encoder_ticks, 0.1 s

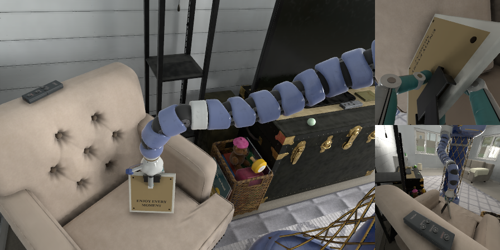R joints 4 17 -20 7 -27 -29 96, 752 129 306, 1 -5 -100, 45 -89 5, 7, tips 0 -18 144, 5 7 141, -5 7 141. Torso joints 511. Camera 384 729 1202, 29 -71 -64, -89 -44 9
2088,2243,1817,2124,1743,1719,3137,7,0,-18,144,5,7,141,-5,7,141,511

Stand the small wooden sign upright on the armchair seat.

2092,2242,1818,2124,1751,1722,3132,19,0,9,127,-20,-11,117,19,-11,117,511
